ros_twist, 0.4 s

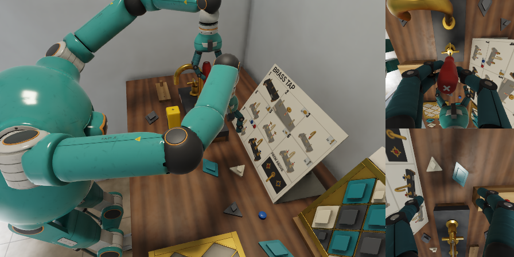R 556 -78 151, 0 0 -100, -100 -1 0, 104, tips 0 -61 146, 12 60 147, -12 60 147. L 551 90 277, 0 0 -100, 100 -10 0, 17, tips 0 17 145, 12 -18 146, -12 -15 145. Base. Camera 342 -656 692, 15 74 -65, 98 -21 -2

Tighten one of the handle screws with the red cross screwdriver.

right_twist: {linear: {x: 0.000, y: 0.000, z: 0.000}, angular: {x: 0.00, y: 0.00, z: 0.00}}
right_gripper: {position: 0.104}
right_thumb: {thumb_x: 0.000, thumb_y: 0.000, thumb_z: 0.000}
right_index: {index_x: 0.000, index_y: 0.000, index_z: 0.000}
right_middle: {middle_x: 0.000, middle_y: 0.000, middle_z: 0.000}
left_twist: {linear: {x: 0.000, y: 0.002, z: 0.002}, angular: {x: 0.00, y: 0.00, z: -1.96}}
left_gripper: {position: 0.002}
left_thumb: {thumb_x: 0.000, thumb_y: 0.000, thumb_z: 0.000}
left_index: {index_x: 0.000, index_y: 0.000, index_z: 0.000}
left_middle: {middle_x: 0.000, middle_y: 0.000, middle_z: 0.000}
cmd_vel: {linear: {x: 0.000, y: 0.000}, angular: {z: 0.000}}
